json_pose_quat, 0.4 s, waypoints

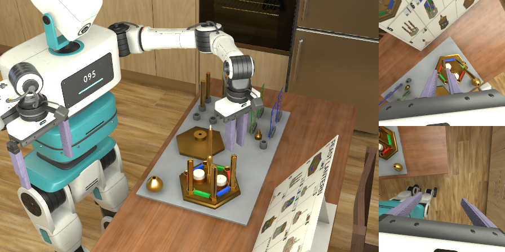R 274 -291 1167, 0 0 -100, 0 -100 0, 128. L 558 150 1076, 0 0 -100, -29 -96 0, 28. Base. Camera 1096 -835 1997, -46 65 -61, 82 57 -1
{"right": {"position": [0.274, -0.291, 1.167], "rotation": [0.000, -1.000, 0.000, 0.000], "gripper": 0.128}, "left": {"position": [0.558, 0.150, 1.076], "rotation": [0.001, -0.989, 0.149, 0.002], "gripper": 0.028}, "base": [0.000, 0.000, 0.000]}

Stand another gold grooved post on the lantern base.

{"left": {"position": [0.492, 0.261, 1.080], "rotation": [0.000, -0.977, 0.215, 0.002]}}
